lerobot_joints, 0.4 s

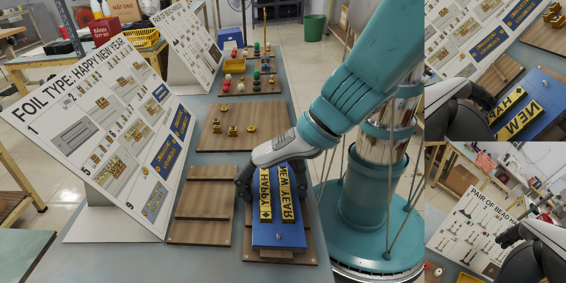R joints 42 8 -35 118 8 -114 38, 464 -89 320, 0 0 -100, 100 0 0, 96, tips 15 -12 123, 21 106 124, 4 106 125. L joints 7 83 -76 104 -32 -35 129, 240 476 20, -1 2 -100, -97 -25 0, 83, tips 15 2 125, 21 -96 126, 4 -97 125. Torso joints 425. Base. Camera 170 821 379, 38 -73 -56, -92 -38 -13
{"right_j1.pos": 41.5, "right_j2.pos": 7.9, "right_j3.pos": -34.8, "right_j4.pos": 117.8, "right_j5.pos": 8.1, "right_j6.pos": -114.4, "right_j7.pos": 38.3, "right_grip.pos": 100, "right_thumb_x.pos": 15.0, "right_thumb_y.pos": -11.9, "right_thumb_z.pos": 123.1, "right_index_x.pos": 21.2, "right_index_y.pos": 105.6, "right_index_z.pos": 124.3, "right_middle_x.pos": 4.0, "right_middle_y.pos": 106.2, "right_middle_z.pos": 125.3, "left_j1.pos": 7.4, "left_j2.pos": 82.5, "left_j3.pos": -76.2, "left_j4.pos": 104.2, "left_j5.pos": -31.7, "left_j6.pos": -35.2, "left_j7.pos": 129.1, "left_grip.pos": 87, "left_thumb_x.pos": 15.3, "left_thumb_y.pos": 2.0, "left_thumb_z.pos": 125.3, "left_index_x.pos": 20.9, "left_index_y.pos": -95.6, "left_index_z.pos": 125.8, "left_middle_x.pos": 4.1, "left_middle_y.pos": -96.5, "left_middle_z.pos": 125.2, "t1.pos": 425.5, "forward.pos": 0.0, "left.pos": 0.0, "turn_left.pos": 0.0}

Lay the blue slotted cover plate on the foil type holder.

{"right_j1.pos": 41.5, "right_j2.pos": 7.9, "right_j3.pos": -34.8, "right_j4.pos": 117.8, "right_j5.pos": 8.1, "right_j6.pos": -114.4, "right_j7.pos": 38.3, "right_grip.pos": 100, "right_thumb_x.pos": 15.0, "right_thumb_y.pos": -11.9, "right_thumb_z.pos": 123.1, "right_index_x.pos": 21.2, "right_index_y.pos": 105.6, "right_index_z.pos": 124.3, "right_middle_x.pos": 4.0, "right_middle_y.pos": 106.1, "right_middle_z.pos": 125.3, "left_j1.pos": 7.2, "left_j2.pos": 84.4, "left_j3.pos": -76.0, "left_j4.pos": 106.1, "left_j5.pos": -31.8, "left_j6.pos": -34.9, "left_j7.pos": 129.9, "left_grip.pos": 90, "left_thumb_x.pos": 15.3, "left_thumb_y.pos": 3.6, "left_thumb_z.pos": 125.3, "left_index_x.pos": 20.9, "left_index_y.pos": -97.6, "left_index_z.pos": 125.8, "left_middle_x.pos": 4.1, "left_middle_y.pos": -99.3, "left_middle_z.pos": 126.0, "t1.pos": 425.5, "forward.pos": -0.2, "left.pos": -0.1, "turn_left.pos": 0.0}
